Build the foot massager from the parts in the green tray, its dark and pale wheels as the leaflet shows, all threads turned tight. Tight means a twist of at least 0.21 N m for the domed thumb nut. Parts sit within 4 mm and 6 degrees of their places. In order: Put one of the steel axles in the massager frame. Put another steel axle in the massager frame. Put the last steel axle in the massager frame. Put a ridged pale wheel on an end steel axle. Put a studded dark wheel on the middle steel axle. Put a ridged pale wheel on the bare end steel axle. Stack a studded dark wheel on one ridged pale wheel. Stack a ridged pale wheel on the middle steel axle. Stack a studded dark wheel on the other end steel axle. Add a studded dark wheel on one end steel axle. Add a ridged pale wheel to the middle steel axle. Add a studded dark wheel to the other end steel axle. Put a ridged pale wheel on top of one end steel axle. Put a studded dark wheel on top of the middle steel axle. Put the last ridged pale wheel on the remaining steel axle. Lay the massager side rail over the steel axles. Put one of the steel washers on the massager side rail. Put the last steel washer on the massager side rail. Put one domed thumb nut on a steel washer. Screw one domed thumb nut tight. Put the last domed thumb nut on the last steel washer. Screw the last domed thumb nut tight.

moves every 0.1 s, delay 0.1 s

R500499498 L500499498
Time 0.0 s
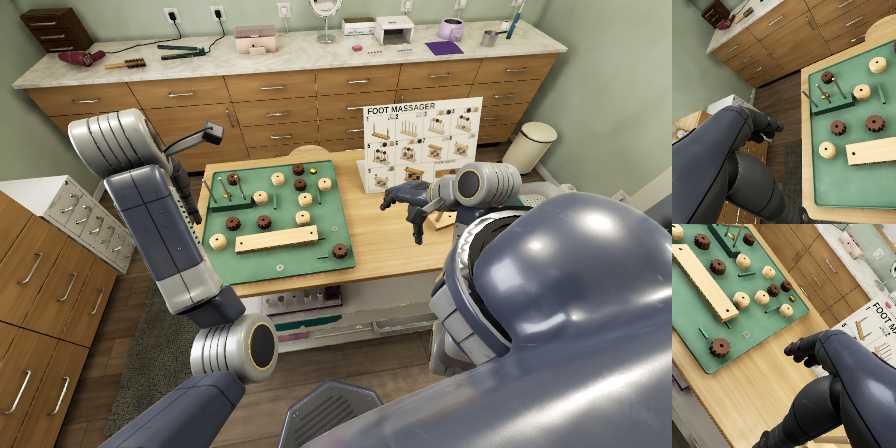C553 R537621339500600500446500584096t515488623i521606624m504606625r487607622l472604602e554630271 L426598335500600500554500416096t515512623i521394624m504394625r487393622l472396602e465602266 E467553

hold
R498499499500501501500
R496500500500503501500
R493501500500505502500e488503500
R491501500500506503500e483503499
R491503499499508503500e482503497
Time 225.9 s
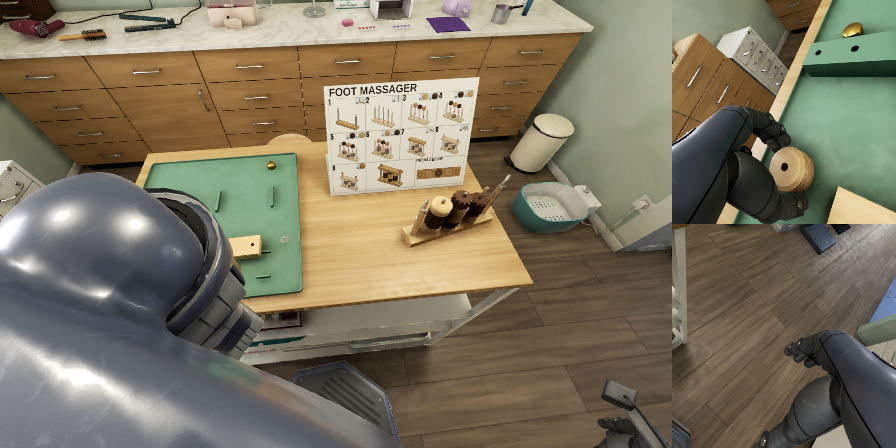C555 R603638234481598492591521536096t515488623i521606624m504606625r487607622l472604602e534629202 L371650329500600500583500444050t515486625i524420625m506421625r490460566l479461559e451629275 E533556

Lt500498500i500501500m500501500
Lt501493499i499500500m500501499r500500498l500499498
Lt501488497i499502499m500502498r500500497l500500497
Lt501489498i499504499m500504498
Lt500489498i500508499m500507499r500500497l501500497
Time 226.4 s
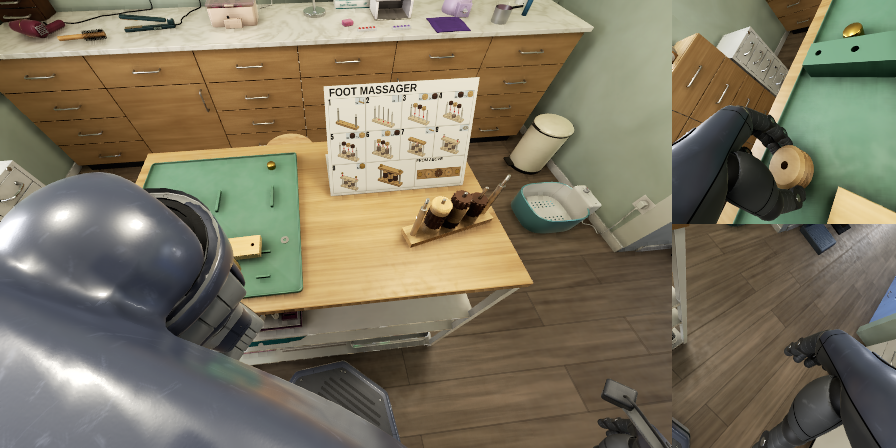C555 R603638234481598492591521536096t515488623i521606624m504606625r487607622l472604602e534629202 L371650329500600500583500444042t515481624i523424626m506424625r490460564l479461558e451629275 E533556

Lm500508499r500500497
Ll501499498
Lm500506498r500500497l500500498
L500496499
L500490499i499506499r500500497l500500498
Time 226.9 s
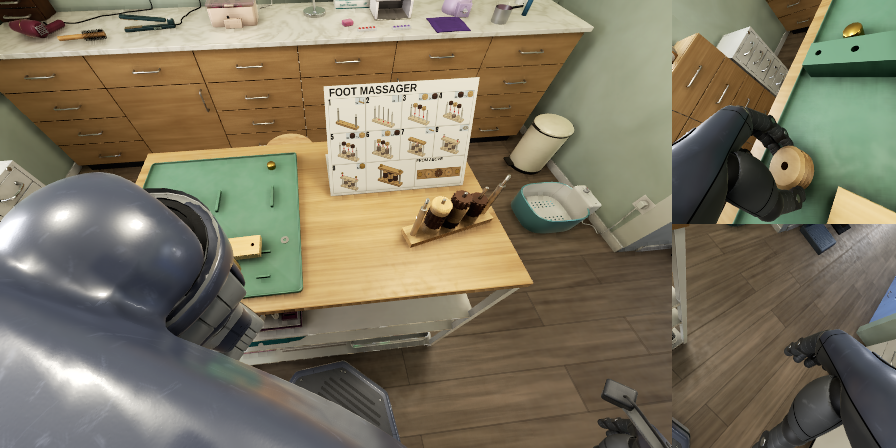C555 R603638234481598492591521536096t515488623i521606624m504606625r487607622l472604602e534629202 L371650329500600500583500444041t515481624i524425625m506425625r491460560l479460554e451629275 E533556

L506481502501501500500
L515473508500503500500
L525470514500505500500m500506499r499499499l500499499
L534471518500507500500
L540476520500508499500
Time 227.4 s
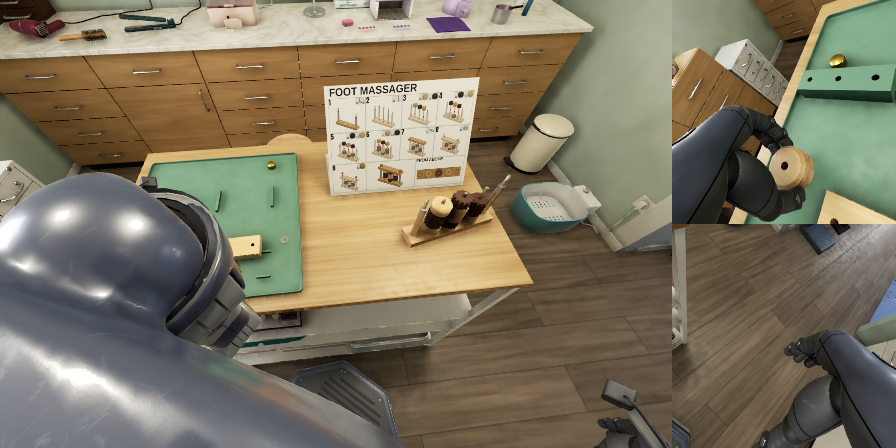C555 R603638234481598492591521536096t515488623i521606624m504606625r487607622l472604602e534629202 L379637334500600500580500439041t515481624i524425625m506425625r490460557l479460552e450629277 E533556

L543481521500508499500r500499499l500499499
L546484521500508500500
L547487519500508500500
L547490518500509499500r500498499
L548492517500509499500
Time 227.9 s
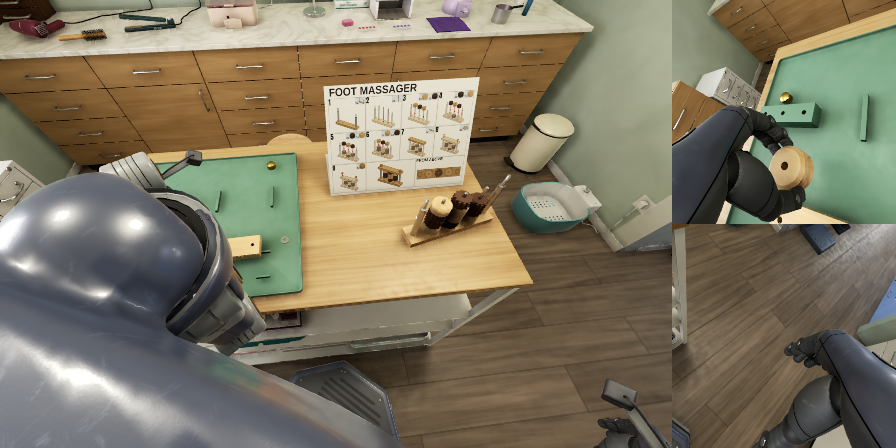C555 R603638234481598492591521536096t515488623i521606624m504606625r487607622l472604602e534629202 L404628345500600500569500428041t515481624i524425625m506425625r490458556l478459551e452629279 E533556

L549493516500508499500
L549494515500508500500
L550495513500508500500
L550496512500508499500e500499503
L550496512500508499500
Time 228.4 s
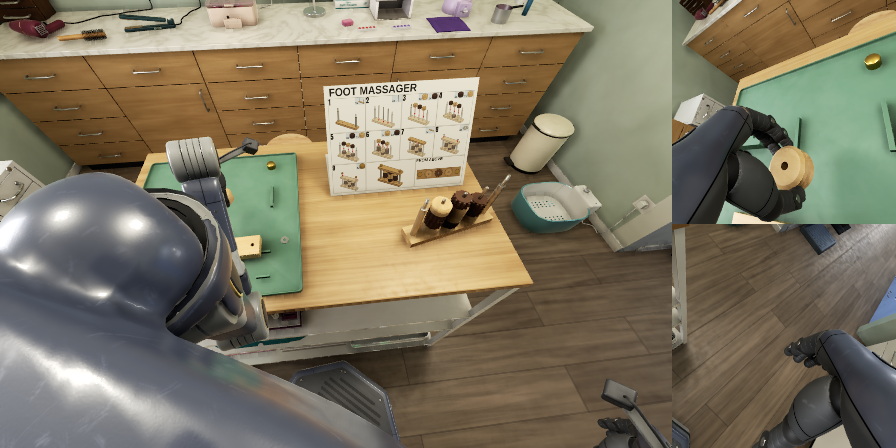C555 R603638234481598492591521536096t515488623i521606624m504606625r487607622l472604602e534629202 L432625354500600500557500418041t515481624i524425625m506425625r490457556l478459551e455629279 E533556

L550495511500508500500
L550495510500508500500
L550496509500508499500
L551495508501509499500
L551495507500509499500
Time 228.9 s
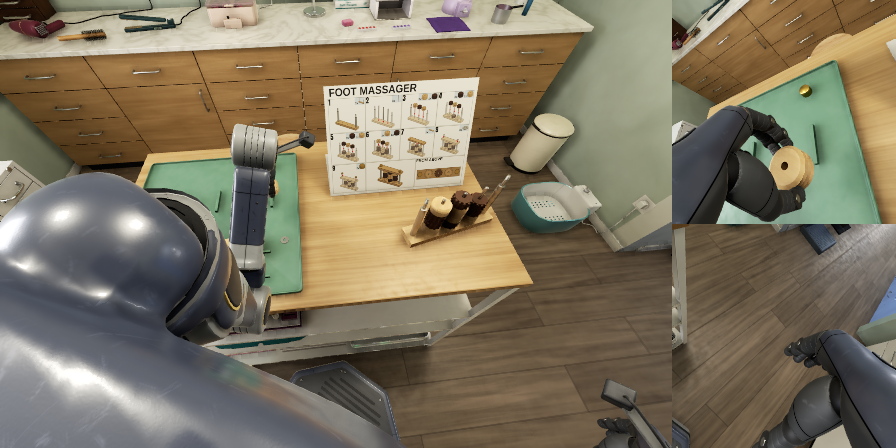C555 R603638233481598492591521536096t515488623i521606624m504606625r487607622l472604602e534628202 L460623361500600500543500410041t515481624i524425625m506425625r490457556l478459551e455628285 E533556

L551494507500508499500
L551494506500508500500
L551493505500508500500e508491524
L551493504500508499500e510490525
L551492504501508499500e514489524
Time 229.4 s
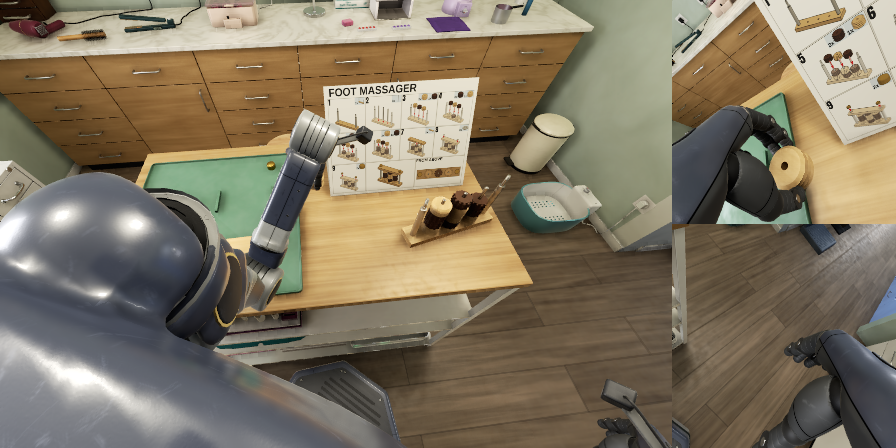C555 R602638233481598492591521536096t515488623i521606624m504606625r487607622l472604602e533628202 L489620365500600500529500404041t515481624i524425625m506425625r490457556l478459551e459624297 E533556

L551491503501508499500
L551491501500508500500
L551490500500508500500
L551489500500509499500
L550489499500509499500
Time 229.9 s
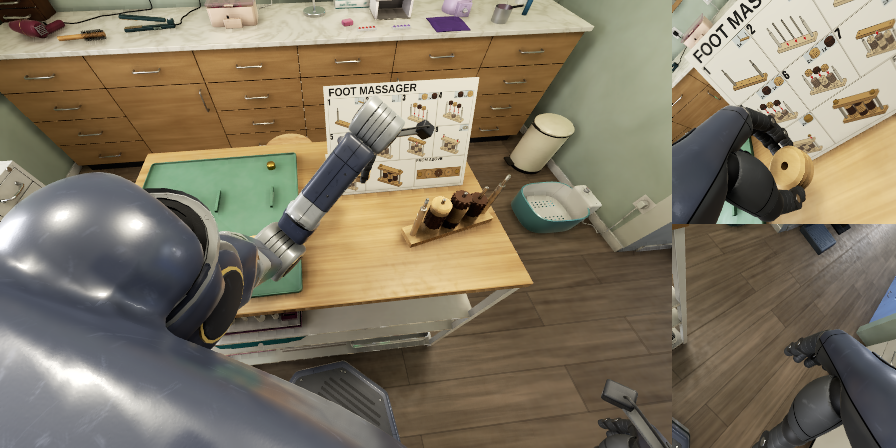C555 R602638233481598492591521536096t515488623i521606624m504606625r487607622l472604602e533628202 L518615366499600500513500401041t515481624i524425625m506425625r490457556l478459551e470617309 E533556

L550489497500508499500
L550489497501508499500
L550488496501508499500e527479512
L550488496500508500500e528477510
L550488495500508500500e530477506
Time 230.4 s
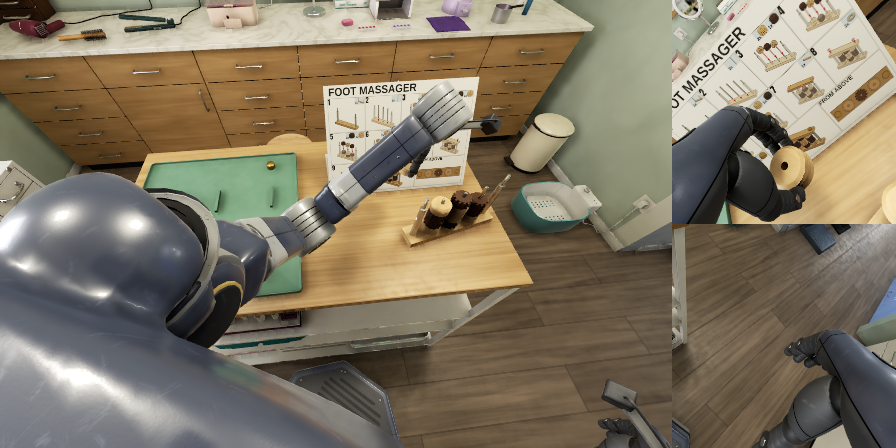C555 R602638233481598492591521536096t515488623i521606624m504606625r487607622l472604602e533628202 L546609365500600500497500400041t515481624i524425625m506425625r490457556l478459551e485606317 E533556

L550489495500508499500e530477503
L550491495501508499500e529477500
L550492494501509499500
L549495494500508499500
L545499494500507499500
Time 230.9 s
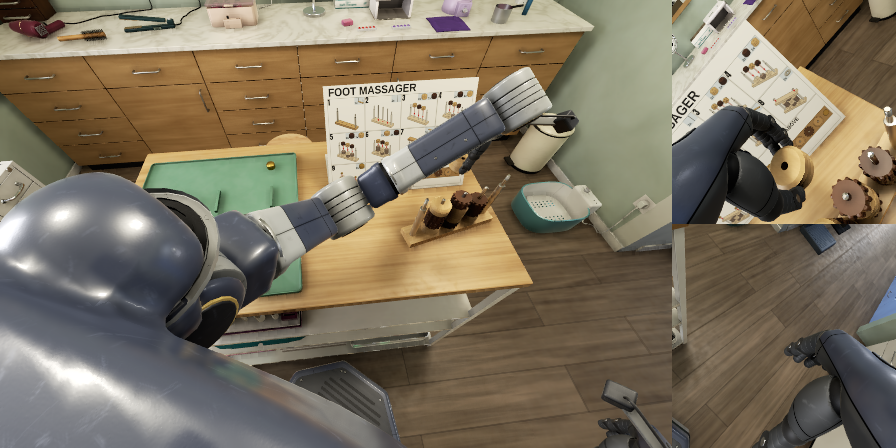C555 R602638233481598492591521536096t515488623i521606624m504606625r487607622l472604602e533628202 L575605363500600500481500402041t515481624i524425625m506425625r490457556l478459551e502593318 E533556

L536502495501506499500
L523502497501504499500
L511501499
L502500500500501499500
hold
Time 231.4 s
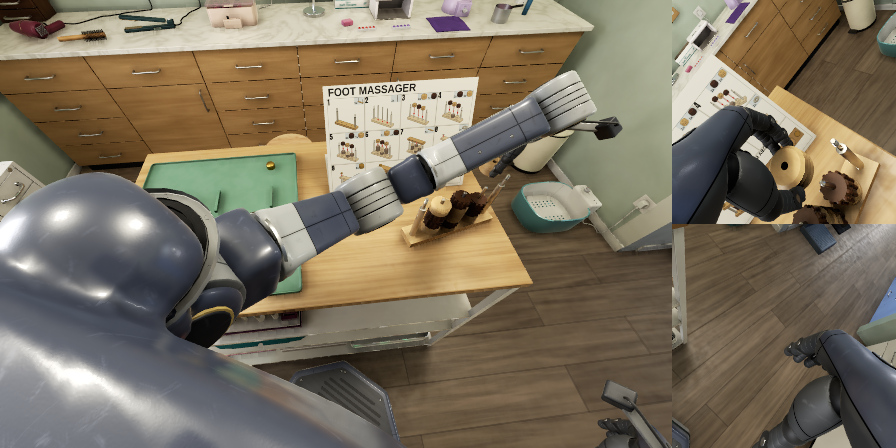C555 R602638233481598492591521536096t515488623i521606624m504606625r487607622l472604602e533628202 L590606361500600500474500403041t515481624i524425625m506425625r490457556l478459551e512584315 E533556

hold
hold
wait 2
L497500500
hold
hold
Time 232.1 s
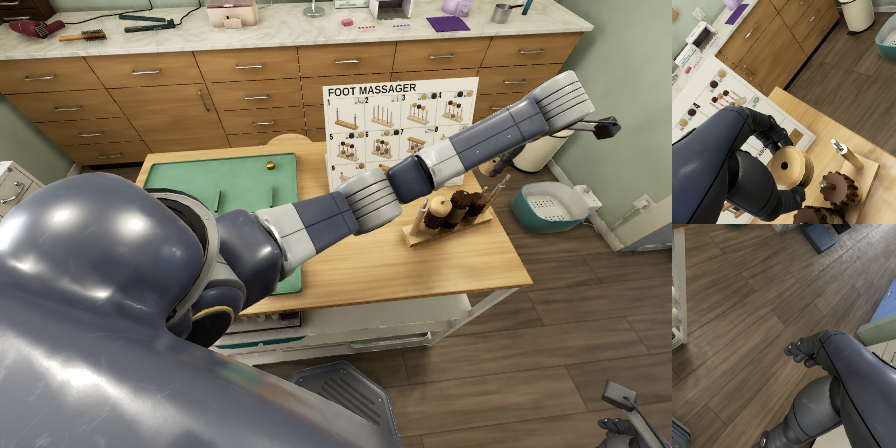C555 R602638233481598492591521536096t515488623i521606624m504606625r487607622l472604602e533628202 L589606361500600500474500404041t515481624i524425625m506425625r490457556l478459551e512584315 E533556

hold
L500504495
L502509491
L503513489
L504514489
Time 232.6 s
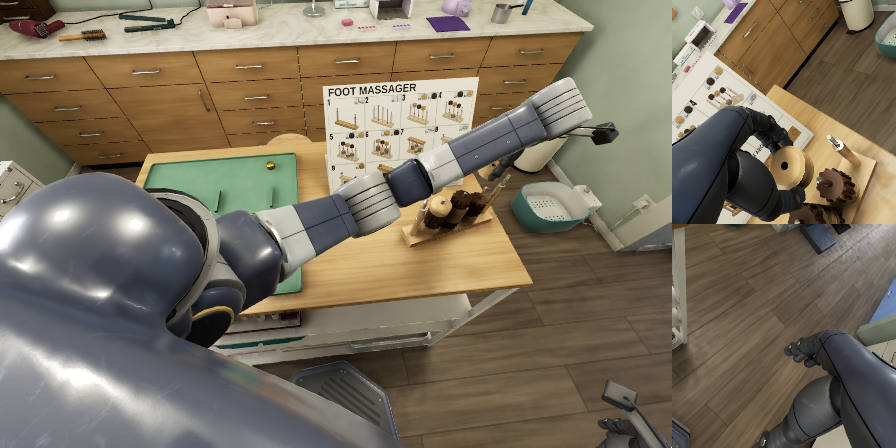C555 R602638233481598492591521536096t515488623i521606624m504606625r487607622l472604602e533628202 L590608360500600500474500404041t515481624i524425625m506425625r490457556l478459551e512586314 E533556

L502513492
L500510496
L499508499
L499510500
L499515500
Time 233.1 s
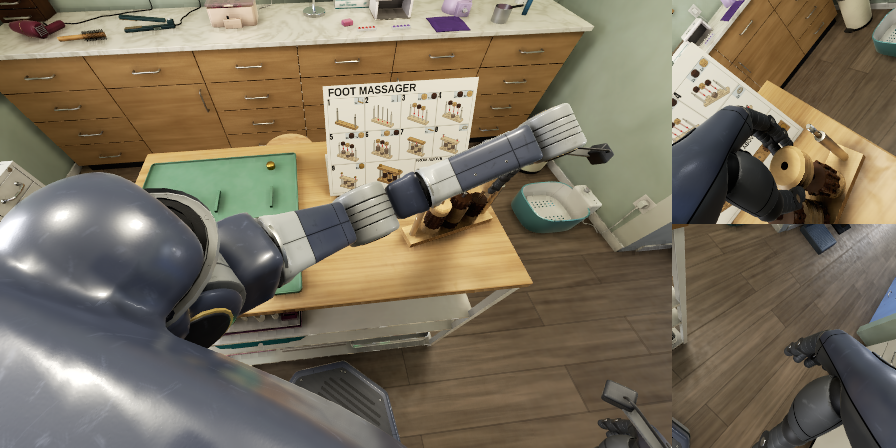C555 R602638233481598492591521536096t515488623i521606624m504606625r487607622l472604602e533628202 L591615357500600500474500404041t515481624i524425625m506425625r490457556l478459551e511589312 E533556

L499520500
L499519500
L499514500
L499507500
hold
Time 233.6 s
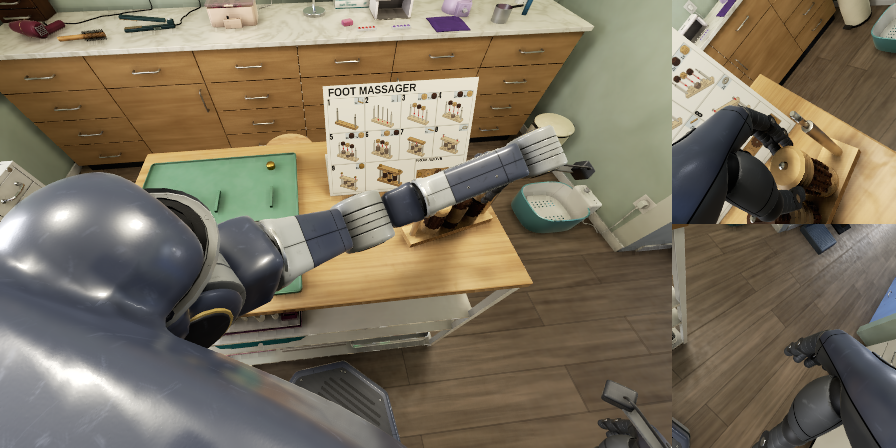C555 R602638233481598492591521536096t515488623i521606624m504606625r487607622l472604602e533628202 L592624357500600500474500404041t515481624i524425625m506425625r490457556l478459551e510593311 E533556

hold
hold
Lt501490499i499504500
Lt500498501i499495502m499500500r499501502l500500501
Lt500509502i500483502m499488501r500507523l503507510
Lt500522501i500476500m499482501r498485557l502502538
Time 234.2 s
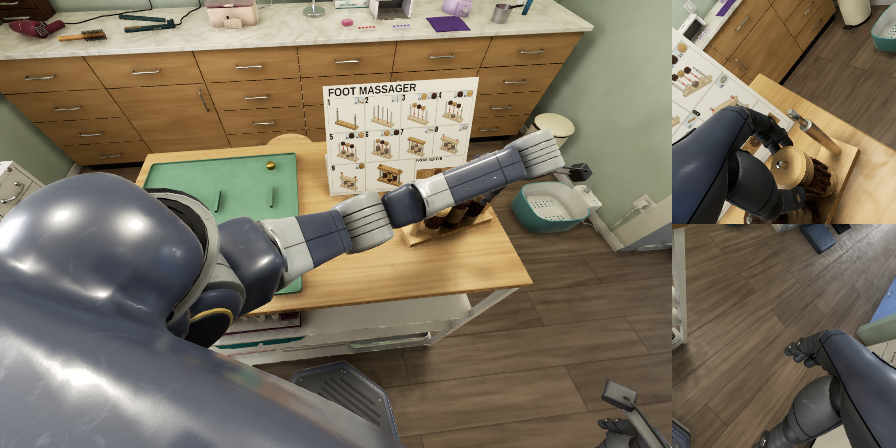C555 R602638233481598492591521536096t515488623i521606624m504606625r487607622l472604602e533628202 L591625357500600500474500404043t515482625i523422627m506424626r490458557l478459551e510593311 E533556

Lt500528498i498477497m498475500r497444562l498472555
Lt500522497i497486497r497431540l489435541
Li498493498m499486499r498448510l491437515
Lr501481499l496462495
Lr501494499l500487494
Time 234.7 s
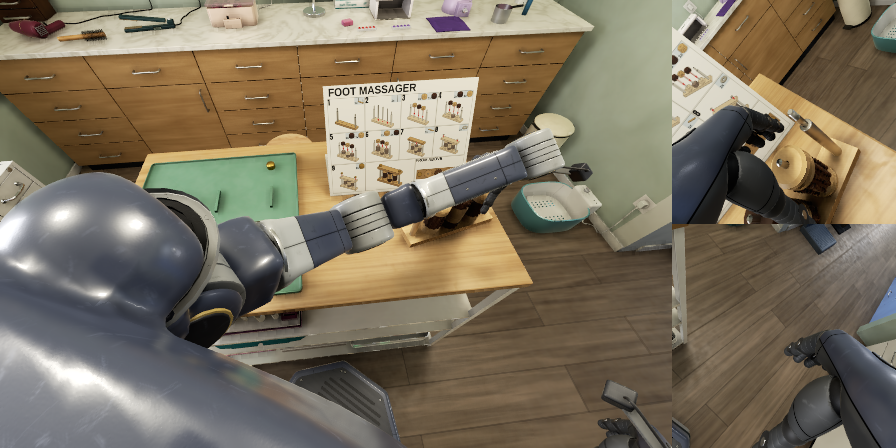C555 R602638233481598492591521536096t515488623i521606624m504606625r487607622l472604602e533628202 L592625357500600500474500404096t515512623i521395624m504396626r487397622l471403606e510593311 E533556

L498496499
L498489499l500496498
L492481500i500499500m500501500
L479475501500498500500
L465476501500497500500t500499501i500501500m500502500r500501500l500499500e481508512
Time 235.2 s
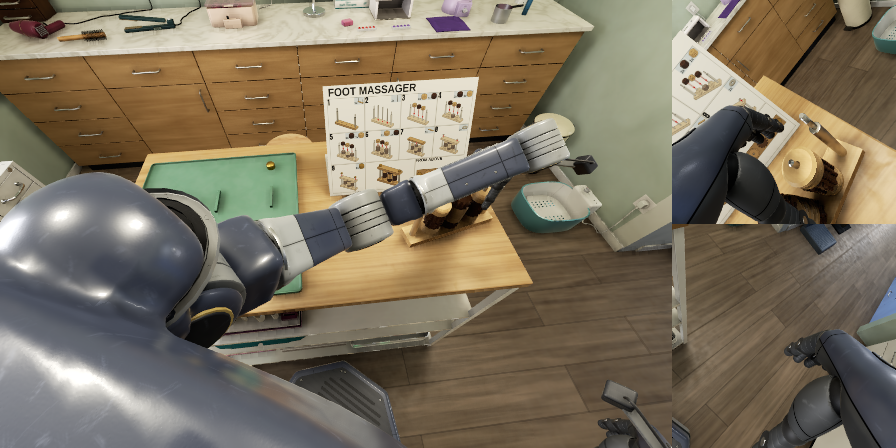C555 R602638233481598492591521536096t515488623i521606624m504606625r487607622l472604602e533628202 L589619357501600500474500403096t515512623i521395624m504394626r488394622l472396603e509593312 E533556

L454481501500497500500
L448486502500497501500t500498501r500502500l500501501
L446491502500497501500m500501500
L446494501499497500500t500498501i500501501m500502500l500502501
L446497500499496500500
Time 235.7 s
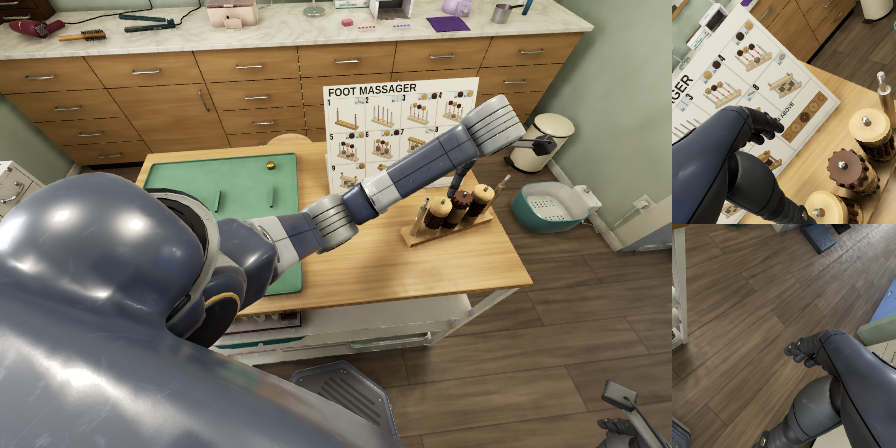C555 R602638233481598492591521536096t515488623i521606624m504606625r487607622l472604602e533628202 L563611358501600501480501402096t515510624i521396625m504396626r488396622l472398603e495602316 E533556

L446499500500496501500t500498501i500503501m500500499r500501500
L446501499500497501500i500501501m500501500
L446502499499497501500t500497501i500502501r500502500l500498499
L446503499499496501500t500499500i500501500m500502500e469515491
L446504498500496501500t500498501i500499500m500501500r500502500l500499500e469515489
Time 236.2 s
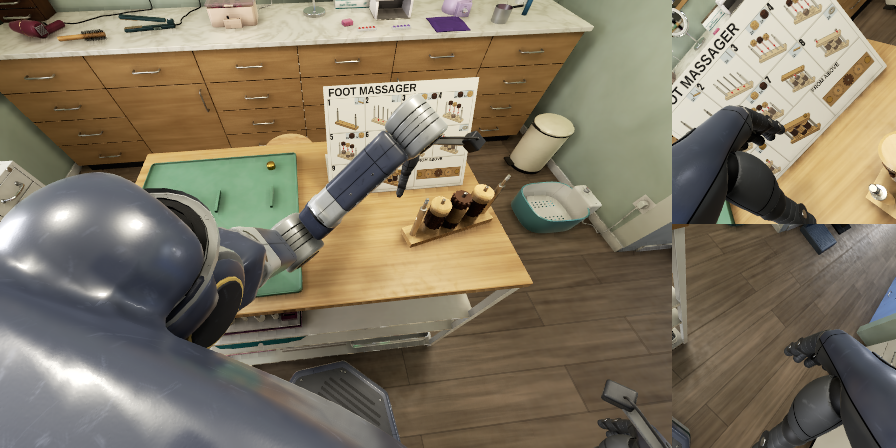C555 R602638233481598492591521536096t515488623i521606624m504606625r487607622l472604602e533628202 L534611358501600500486500401094t515507625i521399626m504398625r488397622l472400605e479613312 E533556

L447505498500497501500t500493501i500501500m500502500
L447505498500497501500t500499500i500501500m500501500r500502500
L447505497500496500500t500496501i500503501m500502500
L448506496499496500500t500504499i500499500m500501500r500502500l500501501
L448507496499497501500t500499500i500502500m500501500
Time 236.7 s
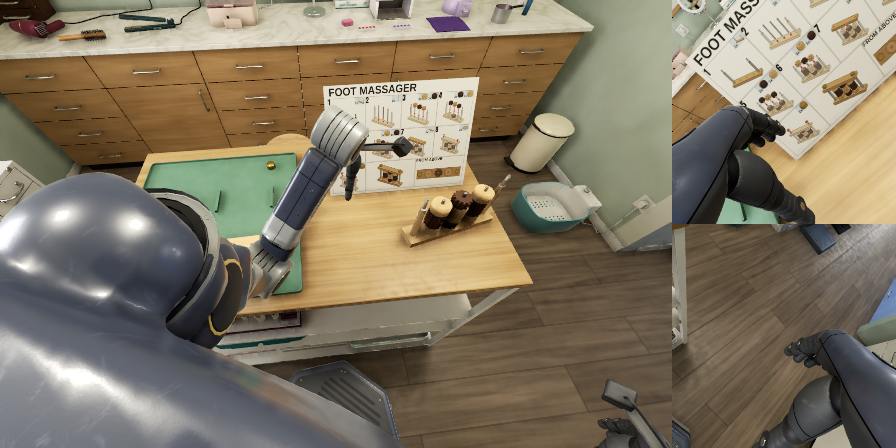C555 R602638233481598492591521536096t515488623i521606624m504606625r487607622l472604602e533628202 L505614357501600500493501400087t515503626i521400626m504400625r488400622l472400605e463622302 E533556

L448507496500497501500t500503499i500501499m500502500r499502500l500501500
L448508496500497501500t500501499m500501500l500501500
L448509495500497501500t500498500i500499500m500502500
L448509493500496500500t500499500i500502500m500502500r500501500
L449509491500496500500t500498500m500501500r500502500l499498499
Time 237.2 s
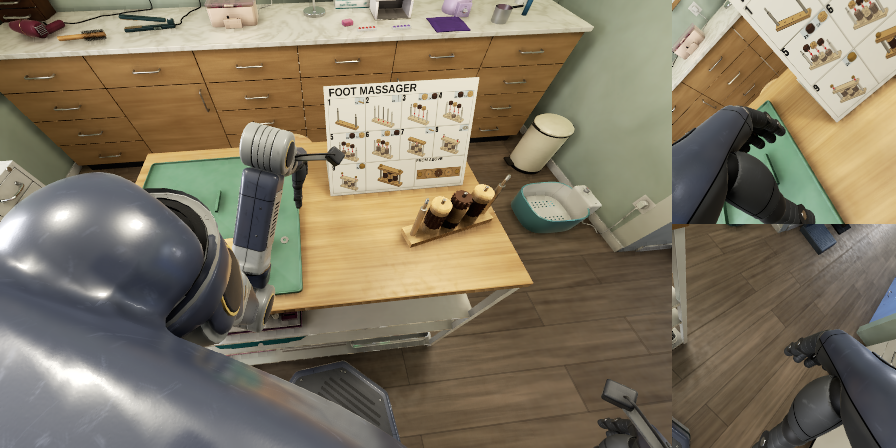C555 R603638233481598492591521536096t515488623i521606624m504606625r487607622l472604602e534628202 L478618355500600500498500400088t515504625i521401625m504401625r487402622l473405607e456628287 E533556

L450510490500497501500t500494501i500505500m500502500
L451512488500497501500t500501500i500499500m500501500l499498499
L451512485500496500500t500496500i500502500m500503500r500501500
L452513482500496500500t500501499i500501500r500502500l499498499
L454515479500497501500i500501500m500501500
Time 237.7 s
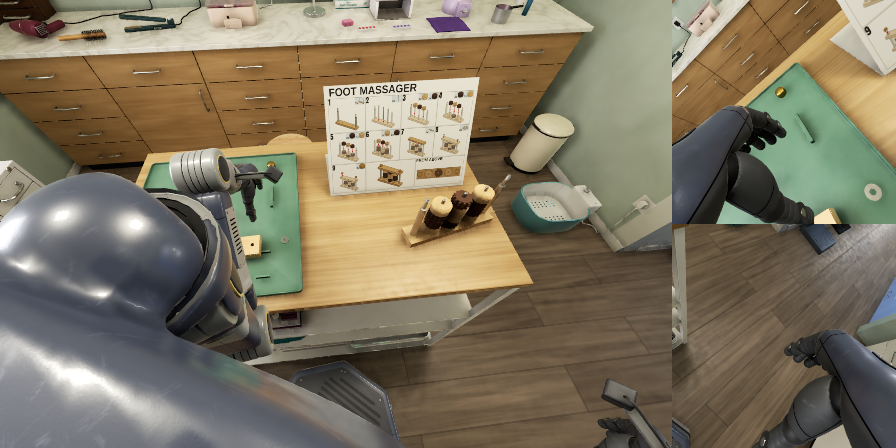C555 R603638234481598492591521536096t515488623i521606624m504606625r487607622l472604602e534629202 L448625348501600500506500400080t515500625i521405626m504405625r487404622l473407608e458630273 E533556

L456517477500497501500t500495500i500504500m500503500r500502500l499498499
L458519474500496500500t500499500i500501500m500501500
L462521474500496500500t500494500i500503500m500502500r500501500l499498499
L467523476500497500500t500501500i500499500
L474520480500498501500i500500499r500501500
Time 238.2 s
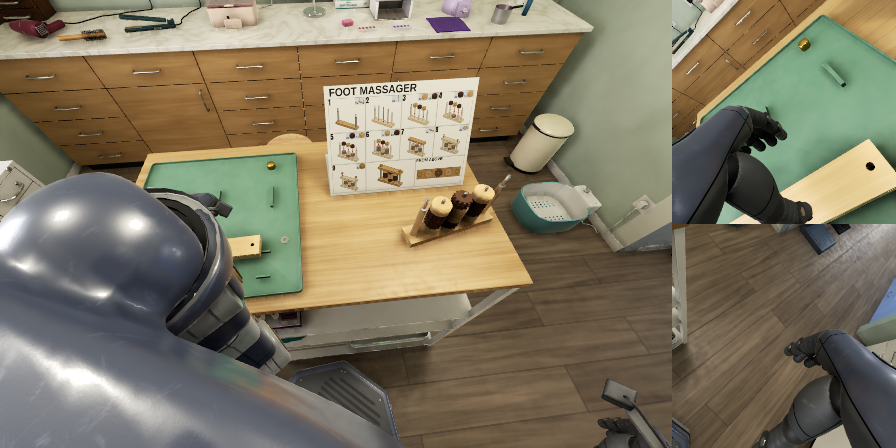C555 R603638234481598492591521536096t515488623i521606624m504606625r487607622l472604602e534629202 L425636335501600500512500401073t515496625i521408626m504407625r487406621l473409608e465631265 E533556

L483514487500498501500
L491508493
hold
Li500500501
hold
hold
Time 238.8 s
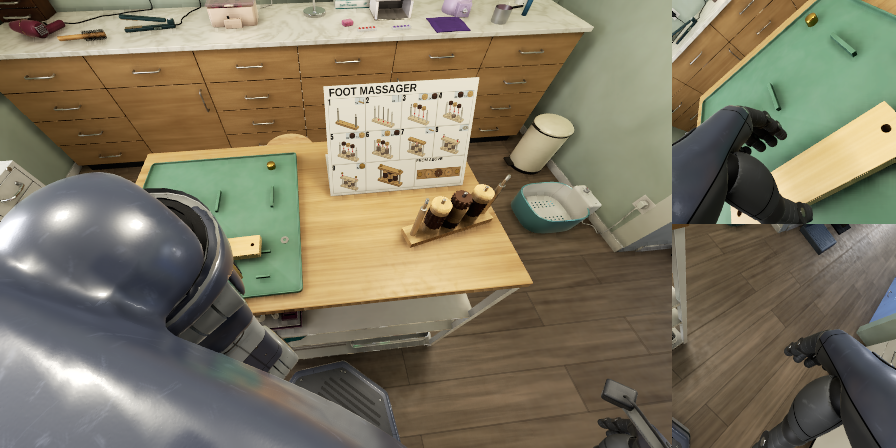C555 R603638234481598492591521536096t515488623i521606624m504606625r487607622l472604602e534629202 L418641330500600500515500401076t515499625i521407625m504408625r487407621l473409609e468630262 E533556

hold
hold
L501499499
hold
L501500499
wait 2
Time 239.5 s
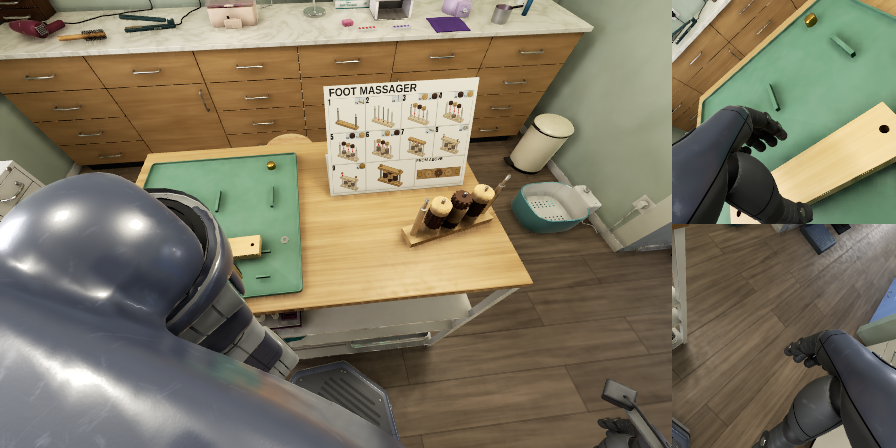C555 R603638234481598492591521536096t515488623i521606624m504606625r487607622l472604602e534629202 L419641330500600500514500401076t515499625i521408626m504408625r487407621l473409609e468630262 E533556

L500502499t500501500i500499500r500501500
L500505498t500496500i500501500m500502500r500502500l500498499
L500510498500501500500t500498500i500502500
L501515498t500497500i500501500r500503500l500499500
L501517498500501500500t500490500i500505500m500504500
L500515498t500501500i500499500m500501500r500502500l499499500
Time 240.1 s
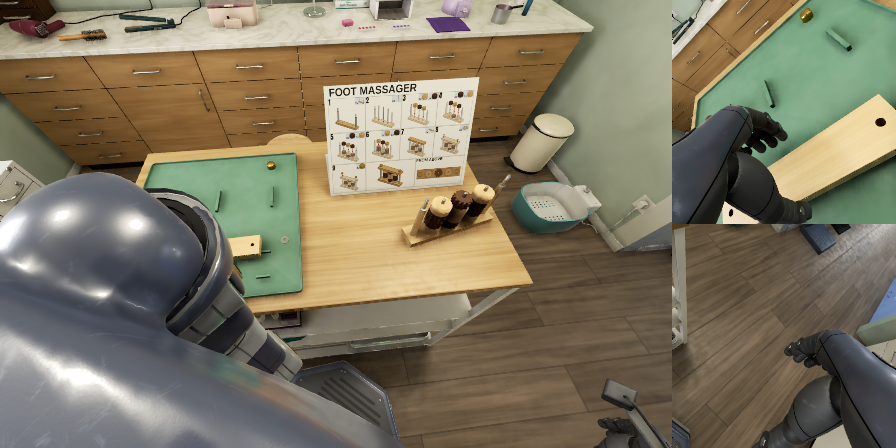C555 R603638234481598492591521536096t515488623i521606624m504606625r487607622l472604602e534629202 L419646330500600500514500401072t515496625i521409626m504409625r487409621l473410609e471630260 E533556

L500511499t500495500i500503500m500502500
L500507499t500503500i500501500
hold
hold
Lt500498500i500503500m500504500r500504500l500504500
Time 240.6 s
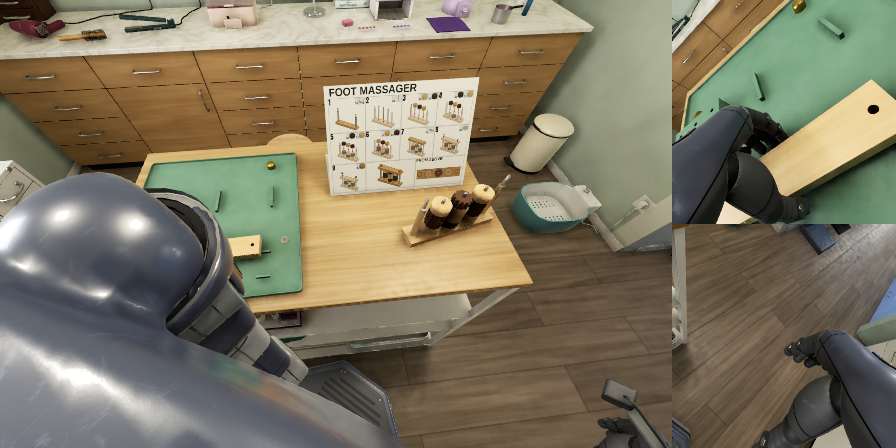C555 R603638234481598492591521536096t515488623i521606624m504606625r487607622l472604602e534629202 L419651329500600500513500401066t515494625i521412626m504412625r487411621l472409609e473630258 E533556

Lt500491500i500510500m500512500r500512500l500512500
Li500510500
Lt500492500i500504500m500505500r500505500l500504500
Lt500502500l500503500
Lt500493499i500503499m500502499r500501500
Lt501485498i500508499m500505499
Lt501478497i500511499m500506499r500503500
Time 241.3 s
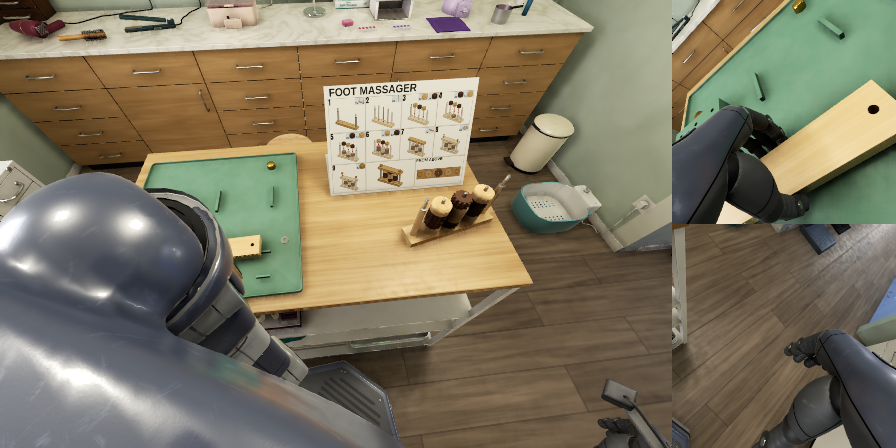C555 R603638234481598492591521536096t515488623i521606624m504606625r487607622l472604602e534629202 L419651329500600500513500401052t515488625i521421625m504421625r487420622l472423609e473630258 E533556

Lt501480497i500510499
Lt501478496i500513498m500509498l500503500
hold
Lr501503499l500503500
Lt500478496
L500499499
L500494499
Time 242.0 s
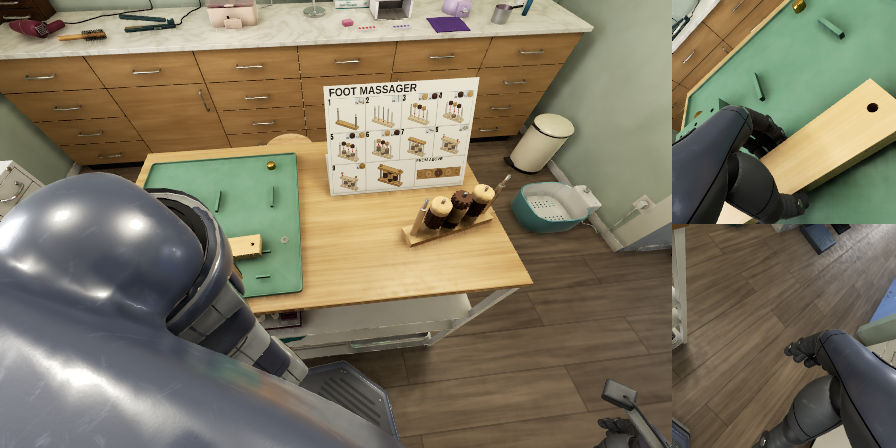C555 R603638234481598492591521536096t515488623i521606624m504606625r487607622l472604602e534629202 L419651329500600500513500401050t516487624i521422625m504422625r488421621l472425609e473630257 E533556

L501486500
L505476504
L512469510500499500500
L522468517
L531471523500499499500
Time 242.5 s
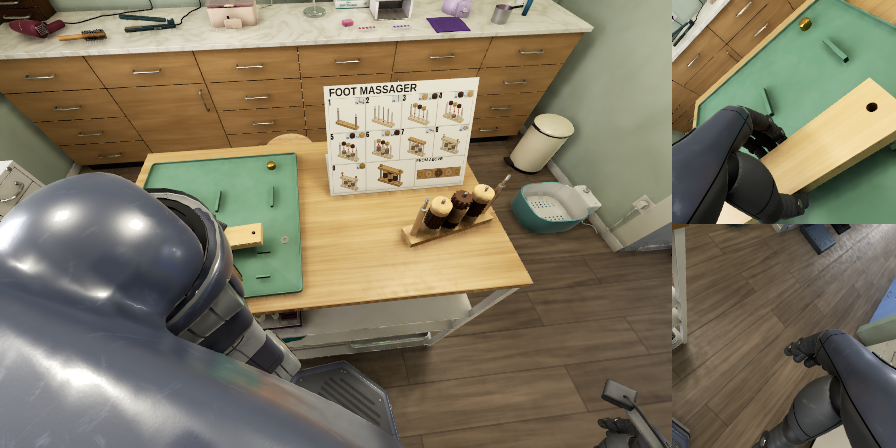C555 R603638234481598492591521536096t515488623i521606624m504606625r487607622l472604602e534629202 L423640333500600500514500401050t516487624i521422625m504422625r488421621l472426609e470630260 E533556

L535475525500498499500
L537478525500498500500
L540481524500498500500
L542483523
L543486522501499500500e485498521
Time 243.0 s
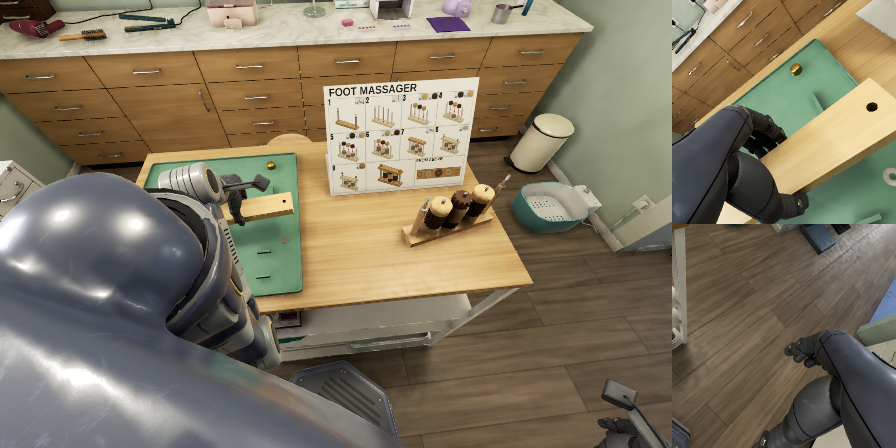C555 R603638234481598492591521536096t515488623i521606624m504606625r487607622l472604602e534629202 L444628347500600500517500401050t516487624i521422625m504422625r488421621l472426609e462631268 E533556

L544488521501498500500e487497523
L544490519500498499500
L547492517500499499500
L547494516500498500500
L547495515t499477496r499502500l501500500
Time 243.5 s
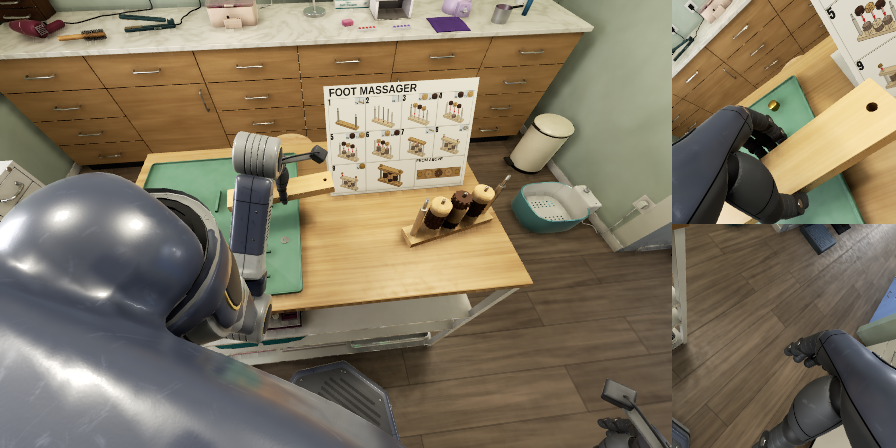C555 R603638233481598492591521536096t515488623i521606624m504606625r487607622l472604602e534628202 L469623358500600500520500402050t516487624i521422625m504422625r488421621l472426609e456629282 E533556

L548495514501498499500
L548496513
L548496512500499499500
L548496511500498500500
L549495510e518484529
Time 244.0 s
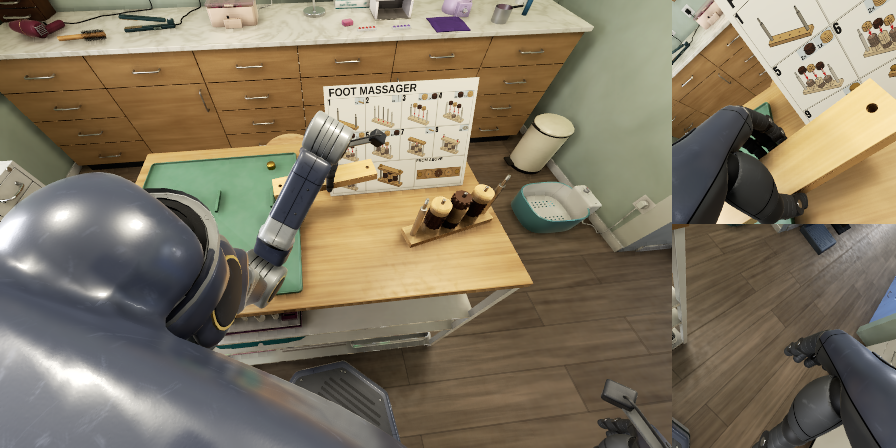C555 R603638233481598492591521536096t515488623i521606624m504606625r487607622l472604602e533628202 L494622366500600500523500403050t515487624i521422625m504422625r487421621l473426609e461624298 E533556

L549495509500499499500
L548494507500498499500
L549493505
L549491503501498500500
L549490501
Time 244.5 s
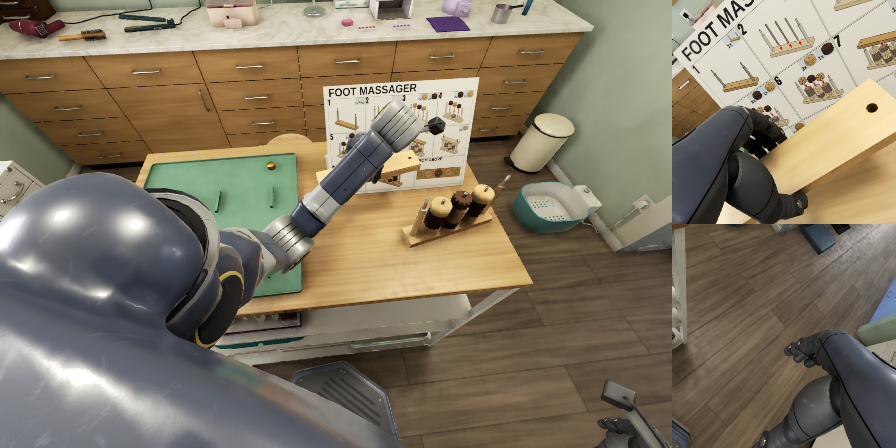C555 R602638233481598492591521536096t515488623i521606624m504606625r487607622l472604602e533628202 L524619371500600500527500404050t515487624i521422625m504422625r487421621l473426609e474614312 E533556

L549488499500499499500
L548486496500498499500r501503500l499500500
L547485493
L546483490501499500500
L545482487501498500500
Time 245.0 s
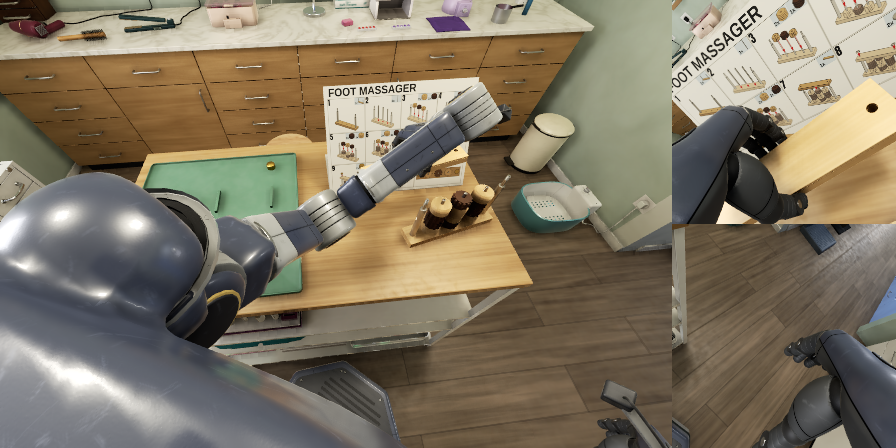C555 R602638233481598492591521536096t515488623i521606624m504606625r487607622l472604602e533628202 L551612370500600500530500405050t515487624i521422625m504422625r488421622l472426609e494601317 E533556

L543482484500498499500e534470496
L539485481500499499500e531472494
L534488481500499500500
L524492486
L514495491
